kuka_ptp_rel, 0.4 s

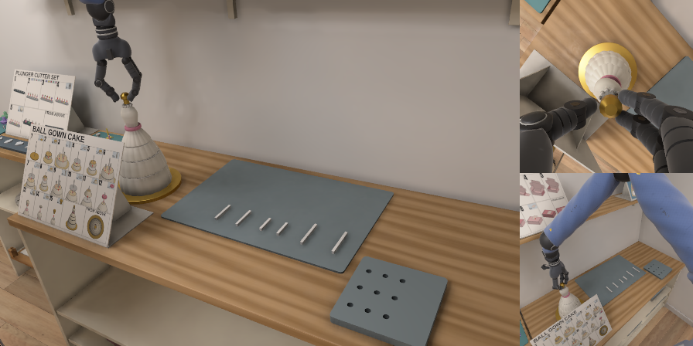R joints 127 3 -144 98 -34 29 -127, 791 14 334, 1 1 -100, 63 -77 0, 25, tips 0 -24 176, 15 25 179, -15 23 178. Torso joints 905. Base. Camera -149 -1113 788, 72 49 -49, 52 -85 -10

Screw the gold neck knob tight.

PTP_REL {A1 -4.24, A2 4.03, A3 7.80, A4 -1.32, A5 -10.48, A6 -2.63, A7 39.82}
GRIP(3.0)
SET_thumb({thumb_x 0.0, thumb_y 22.8, thumb_z -12.6})
SET_index({index_x 0.0, index_y -16.0, index_z -8.3})
SET_middle({middle_x 0.0, middle_y -16.4, middle_z -7.9})
